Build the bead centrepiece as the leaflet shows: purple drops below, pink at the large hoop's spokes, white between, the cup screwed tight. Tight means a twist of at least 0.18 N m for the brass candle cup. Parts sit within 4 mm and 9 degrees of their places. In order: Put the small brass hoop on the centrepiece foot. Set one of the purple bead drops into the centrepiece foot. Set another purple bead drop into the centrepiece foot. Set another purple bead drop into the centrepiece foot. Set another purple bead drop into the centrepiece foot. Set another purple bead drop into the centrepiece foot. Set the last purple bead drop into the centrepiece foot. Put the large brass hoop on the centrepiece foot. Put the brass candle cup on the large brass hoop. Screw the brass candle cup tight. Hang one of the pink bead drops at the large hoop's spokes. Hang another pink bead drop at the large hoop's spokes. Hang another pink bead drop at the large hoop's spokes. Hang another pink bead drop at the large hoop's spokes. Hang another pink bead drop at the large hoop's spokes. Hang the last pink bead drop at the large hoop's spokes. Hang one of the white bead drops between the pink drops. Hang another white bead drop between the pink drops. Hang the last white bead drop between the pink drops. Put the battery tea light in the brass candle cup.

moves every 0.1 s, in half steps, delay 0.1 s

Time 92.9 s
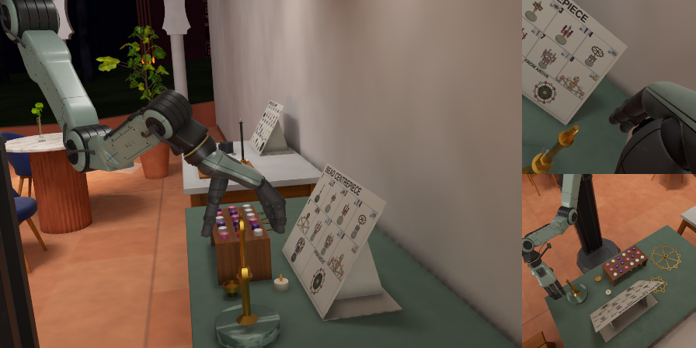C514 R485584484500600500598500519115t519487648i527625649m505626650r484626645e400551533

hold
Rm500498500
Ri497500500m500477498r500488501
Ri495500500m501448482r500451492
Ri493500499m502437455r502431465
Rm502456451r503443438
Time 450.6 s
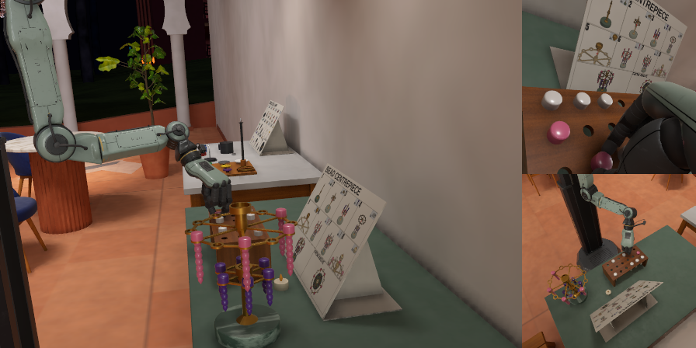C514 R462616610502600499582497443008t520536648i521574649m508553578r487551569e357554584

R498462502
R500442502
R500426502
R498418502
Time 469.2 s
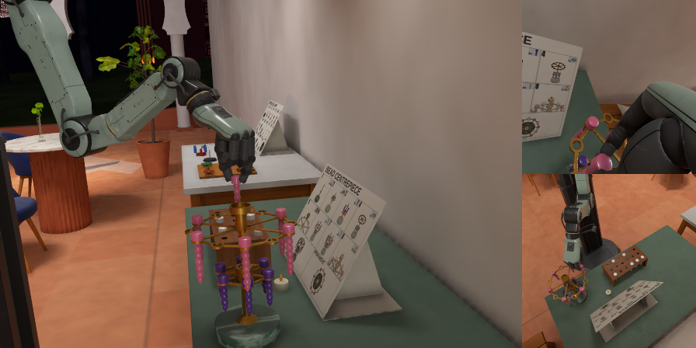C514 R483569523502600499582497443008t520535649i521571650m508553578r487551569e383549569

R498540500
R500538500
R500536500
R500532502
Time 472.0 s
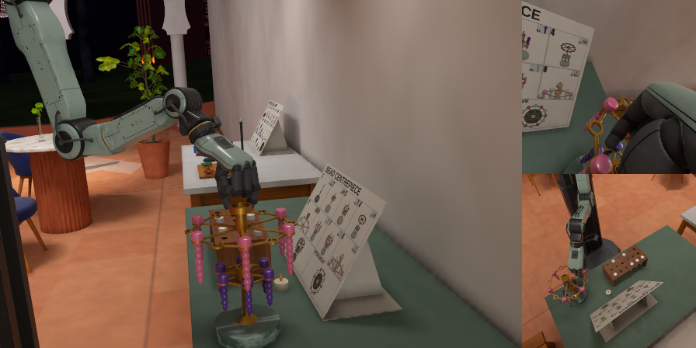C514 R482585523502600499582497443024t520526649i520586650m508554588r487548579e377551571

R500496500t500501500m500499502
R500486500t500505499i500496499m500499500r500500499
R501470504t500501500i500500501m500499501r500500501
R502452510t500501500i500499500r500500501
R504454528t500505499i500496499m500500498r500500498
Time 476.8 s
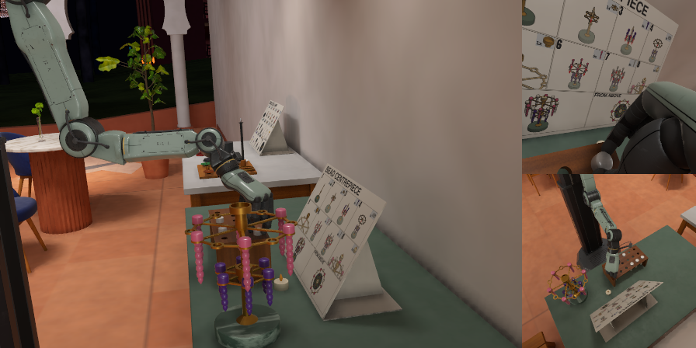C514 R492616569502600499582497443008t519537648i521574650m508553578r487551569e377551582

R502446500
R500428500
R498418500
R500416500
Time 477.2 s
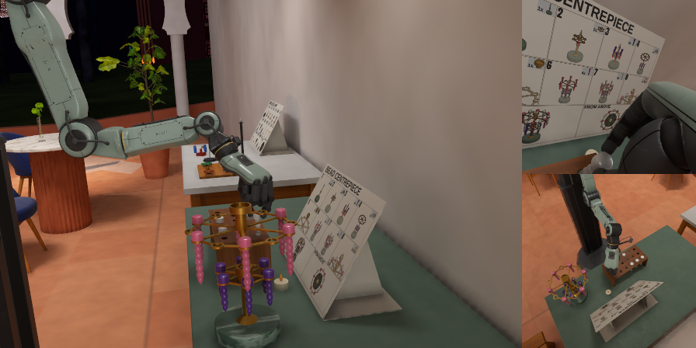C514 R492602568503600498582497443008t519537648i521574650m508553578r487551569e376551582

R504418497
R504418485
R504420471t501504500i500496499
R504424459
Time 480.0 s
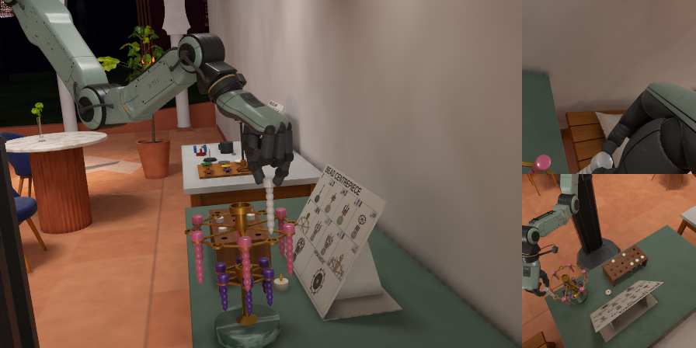C514 R500558476502600499582498443008t520537648i521574650m508553577r487551569e407528540

R500502502
hold
hold
R498504502
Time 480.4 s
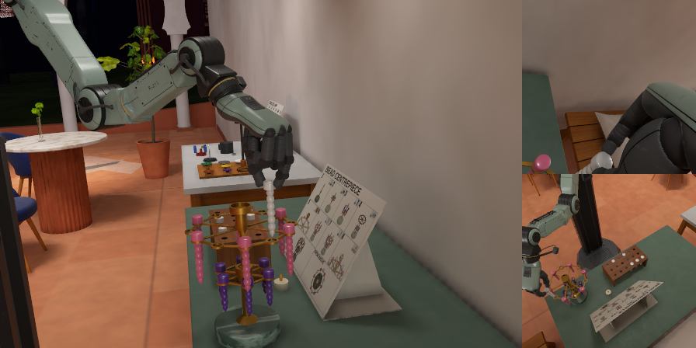C514 R500559476502600499582497443008t520537648i521574650m508553577r487551569e406528540

R499508504
R499514504
R499524504
R500532502
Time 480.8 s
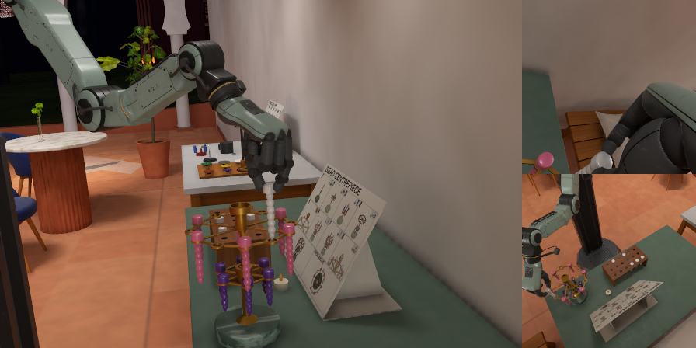C514 R500562476502600499582497443008t520537648i521574650m508553577r487551569e406529541

R500534500
R500536498
R500540498
R500540500
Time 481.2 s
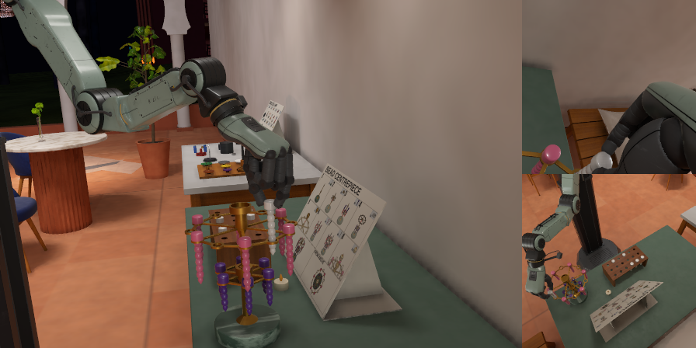C514 R500570476502600499582497443008t520537648i521574650m508553577r487551569e405530542

R500538500t501506499i501495499
R500538500
R500536500
R500532500
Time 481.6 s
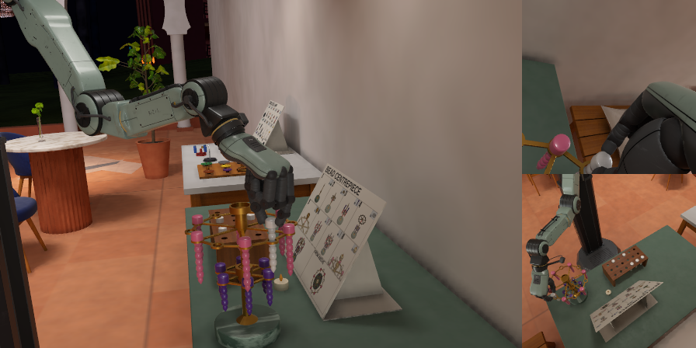C514 R500579476502600499582498443007t520537649i521575650m508553577r487551569e404531543

R500528500
R500518500
R500510500
hold
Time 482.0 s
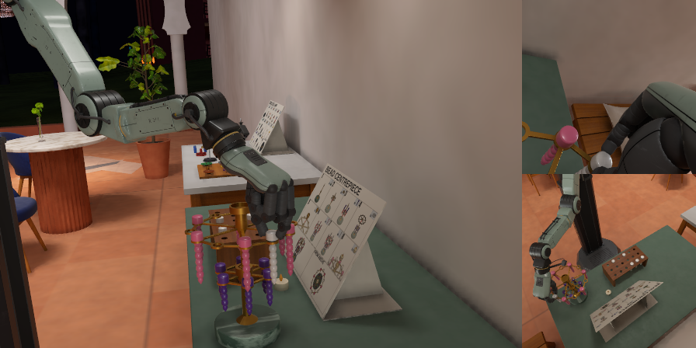C514 R500584476502600499582497443007t520537649i521575650m508553577r487551569e403532543

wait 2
Rt500503499i500497499
Rt501500500i500499500
Rt500499500i500501500
hold
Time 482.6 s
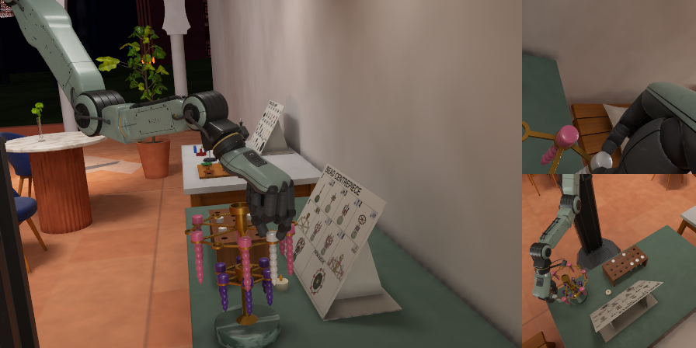C514 R500584476502600499582497443008t520537649i521575650m508553577r487551569e403532543

Rt500499500i500501500
Rt500499500i500501500
Rt500495500i500505500m500500501r500500501
Rt500493500i499507500m500500502r500498505
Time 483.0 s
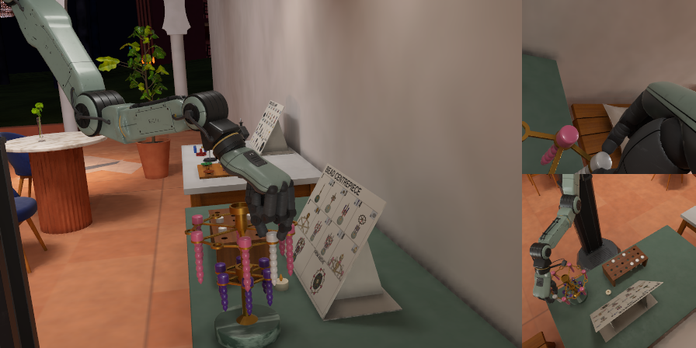C514 R500584476502600499582497443010t520535649i521577650m508553577r487551569e403532543

Rm500499508r500499506
Rm500499509r500499507
Rm500500504r500499505
Rm499500503r500499504
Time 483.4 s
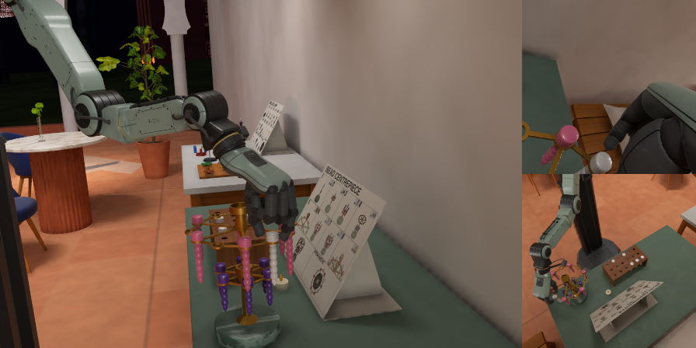C514 R500584476502600499582497443019t520529649i520584650m508552585r487549575e403532543

Rm499500503
hold
hold
R498492500m500501501
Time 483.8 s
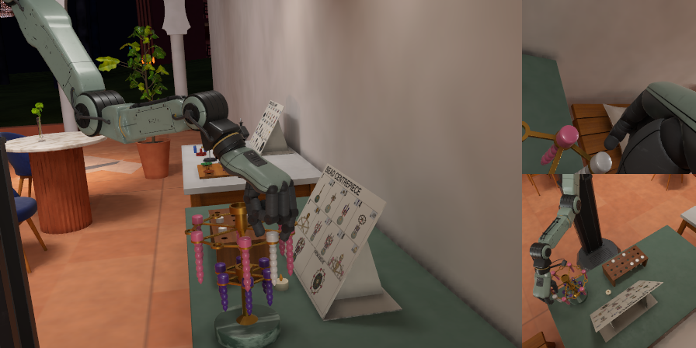C514 R500584476502600499582497443020t520529649i520584650m508552588r487548579e403532543

R498480500t500499500i500501500
R500460500
R498442502
R495434517
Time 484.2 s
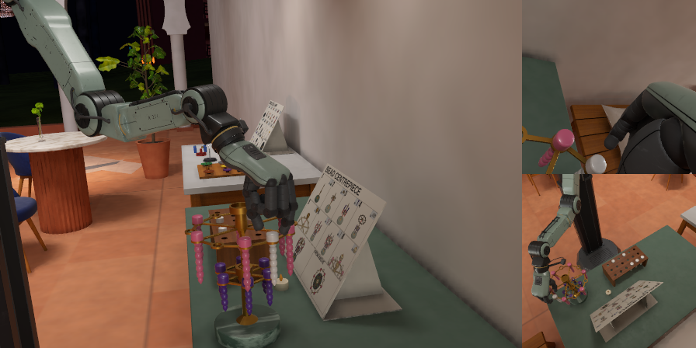C514 R500580476503600498582497443021t520528649i520585650m508553589r487548579e403532543

R489438536
R481458560i499499500
R474484577
R473496583
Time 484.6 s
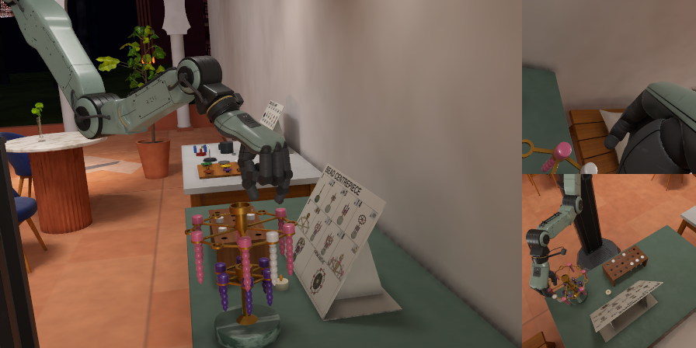C514 R498567483503600498582496443022t520528649i520585650m508553589r487548579e401535547

R473498583
R471500584
R471502584
R472504581
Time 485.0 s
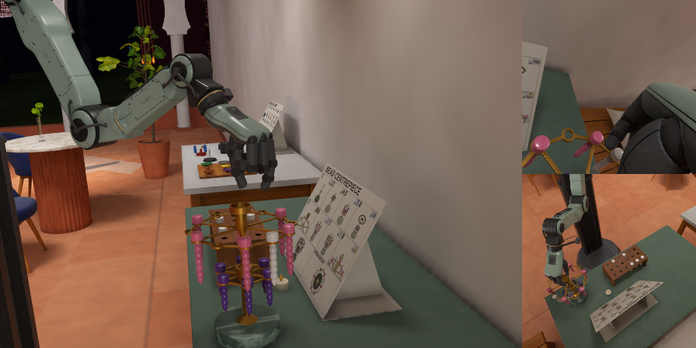C514 R491566502503600498582496443022t520528649i520585650m508553589r487548579e394542558

R475506583
R475508583
R475510583
R474514581
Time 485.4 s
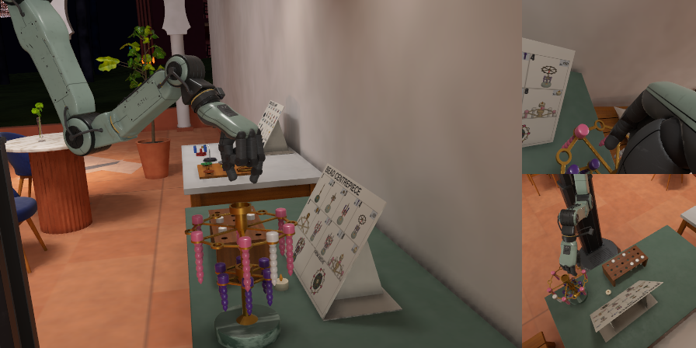C514 R486567520503600498582496443022t520528649i520585650m508553589r487548579e386548567

R473516583
R472520581
R474526577
R477536570
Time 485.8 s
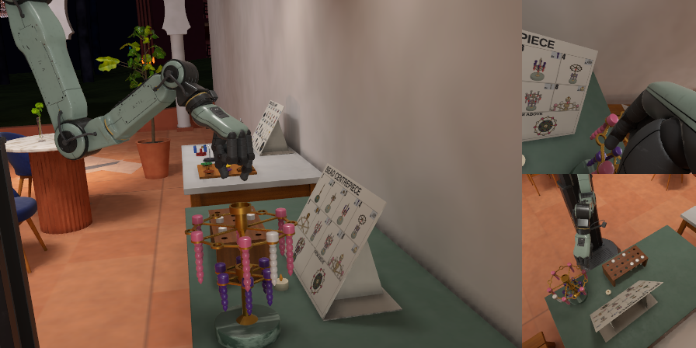C514 R479570538503600498582496443022t520528649i520585650m508553589r487548579e376551575

R480548566
R481558560
R482564555
R482566551
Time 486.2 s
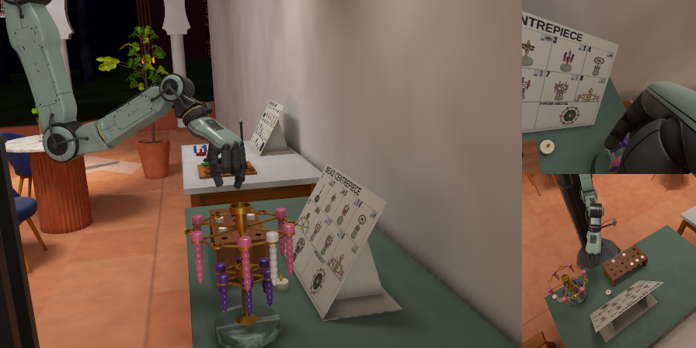C514 R475580553502600498582497443022t520528649i520585650m508553589r487548579e366553580

R481566549
R484566551
R484568553
R480566554
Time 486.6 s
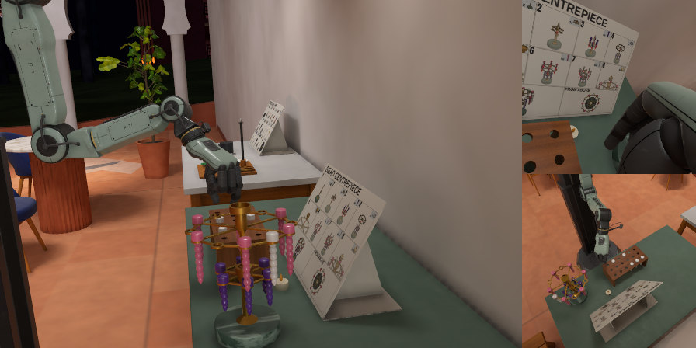C514 R471595565502600498582497443022t520528649i520585650m508553589r487548579e357554582

R478562554
R486560539
R493558517
R499542506
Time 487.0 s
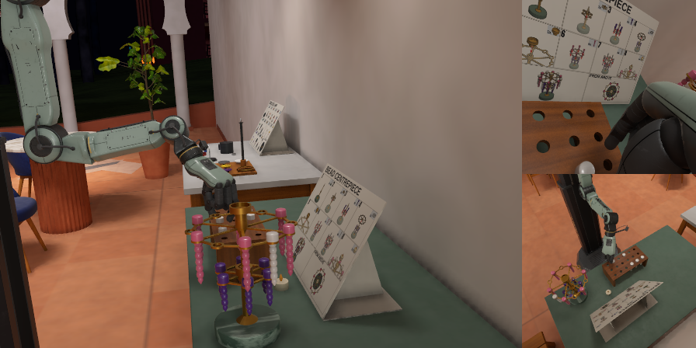C514 R467609575502600498582497443022t520528649i520585650m508553589r487548579e352554582

R502524502
R502510500
hold
hold
